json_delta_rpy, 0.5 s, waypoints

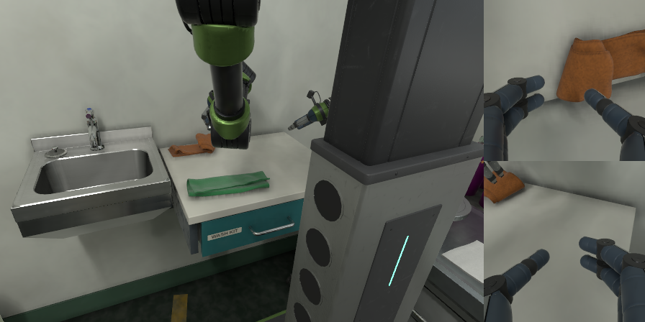R 483 -234 949, 70 32 -64, 42 -91 0, 34, tips 0 -26 146, 12 25 147, -12 25 147. L 636 27 920, 21 0 -98, 37 93 8, 45, tips 0 31 146, 12 -30 147, -12 -30 147. Base. Camera -397 396 1337, 81 -38 -46, -41 -91 4

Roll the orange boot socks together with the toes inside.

{"right": {"position": {"x": 0.3, "y": 0.1, "z": -0.1}, "thumb": {"thumb_x": 0.0, "thumb_y": -0.1, "thumb_z": 0.0}, "index": {"index_x": 0.0, "index_y": -0.8, "index_z": -0.1}, "middle": {"middle_x": 0.0, "middle_y": 0.1, "middle_z": 0.0}}, "left": {"position": {"x": 24.6, "y": 7.0, "z": -53.3}, "rotation": {"roll": 15.7, "pitch": -2.8, "yaw": -1.1}, "thumb": {"thumb_x": 0.0, "thumb_y": -0.3, "thumb_z": 0.1}, "index": {"index_x": 0.0, "index_y": -0.2, "index_z": 0.0}, "middle": {"middle_x": 0.0, "middle_y": 0.6, "middle_z": -0.1}}, "base": {"forward": 0.1, "left": 0.0, "turn_left": 0.0}}
